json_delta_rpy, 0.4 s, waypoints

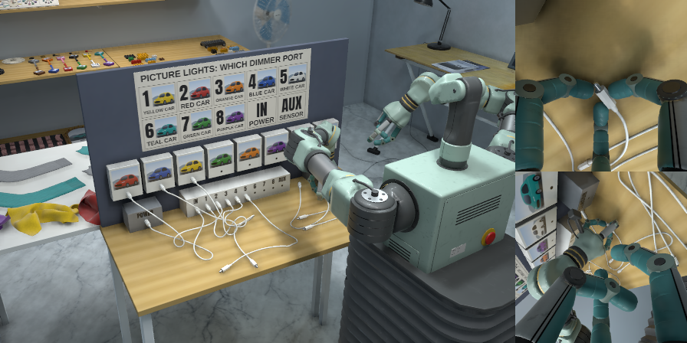R 510 -224 212, 38 48 -79, -92 14 -37, 31, tips 0 28 102, 19 11 147, -18 10 146. L 568 -71 -1, 0 0 -100, -34 -94 0, 19, tips 0 17 132, 15 -9 132, -16 -9 132. Base. Camera -650 927 924, 76 -46 -47, -51 -86 0

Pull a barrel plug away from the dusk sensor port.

{"right": {"position": {"x": -0.4, "y": -0.4, "z": -0.1}, "thumb": {"thumb_x": 0.0, "thumb_y": -0.7, "thumb_z": -1.5}, "index": {"index_x": -0.1, "index_y": 0.0, "index_z": 0.0}, "middle": {"middle_x": 0.1, "middle_y": 0.0, "middle_z": 0.0}}, "left": {"position": {"x": -0.8, "y": 0.2, "z": -2.1}, "rotation": {"roll": 0.0, "pitch": 0.1, "yaw": 0.5}, "grip": 0.10, "thumb": {"thumb_x": 0.0, "thumb_y": -2.0, "thumb_z": -1.2}, "index": {"index_x": -3.6, "index_y": 2.6, "index_z": -1.7}, "middle": {"middle_x": 3.5, "middle_y": 2.4, "middle_z": -1.7}}}
